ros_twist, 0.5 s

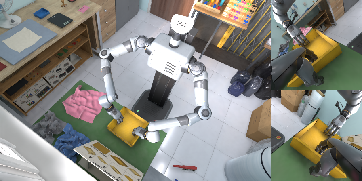R 540 -134 27, 0 -5 -100, 5 100 -5, 52, tips 17 12 124, 27 80 124, 6 81 124, -16 81 121. L 554 98 27, 1 5 -100, 9 99 5, 53, tips 17 -13 123, 27 -83 124, 6 -82 125, -16 -82 121. Base. Camera 959 192 1274, -49 -23 -84, -53 84 8

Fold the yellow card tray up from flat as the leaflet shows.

right_twist: {linear: {x: 0.021, y: 0.005, z: -0.002}, angular: {x: 0.07, y: 0.00, z: -0.01}}
right_gripper: {position: 0.035}
right_thumb: {thumb_x: 0.000, thumb_y: 0.038, thumb_z: 0.000}
right_index: {index_x: 0.000, index_y: 0.005, index_z: 0.002}
right_middle: {middle_x: 0.000, middle_y: 0.004, middle_z: -0.001}
right_ring: {ring_x: 0.001, ring_y: -0.007, ring_z: 0.000}
left_twist: {linear: {x: 0.019, y: -0.005, z: -0.005}, angular: {x: -0.05, y: 0.01, z: 0.02}}
left_gripper: {position: 0.036}
left_thumb: {thumb_x: 0.000, thumb_y: -0.035, thumb_z: 0.000}
left_index: {index_x: 0.000, index_y: 0.000, index_z: 0.000}
left_middle: {middle_x: 0.000, middle_y: 0.000, middle_z: 0.000}
left_ring: {ring_x: 0.001, ring_y: 0.006, ring_z: -0.001}
cmd_vel: {linear: {x: 0.000, y: 0.000}, angular: {z: 0.000}}
